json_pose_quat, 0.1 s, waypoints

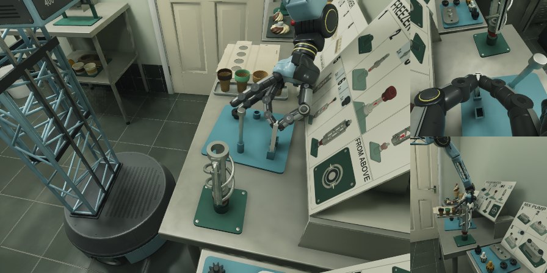R 744 -162 137, -33 -72 -61, -91 41 0, 0, tips 0 -12 175, 30 119 162, 0 8 177, -30 117 163. Camera 655 -671 588, -15 69 -71, 99 13 -8
{"arm": {"position": [0.744, -0.162, 0.137], "rotation": [0.371, 0.488, -0.754, 0.237], "gripper": 0.000, "thumb": [0.000, -0.012, 0.175], "index": [0.030, 0.119, 0.162], "middle": [0.000, 0.008, 0.177], "ring": [-0.030, 0.117, 0.163]}}

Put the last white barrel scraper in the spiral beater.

{"arm": {"position": [0.744, -0.163, 0.139], "gripper": 0.001, "thumb": [0.000, 0.007, 0.165], "index": [0.030, 0.113, 0.166], "middle": [0.000, -0.023, 0.159], "ring": [-0.030, 0.112, 0.167]}}
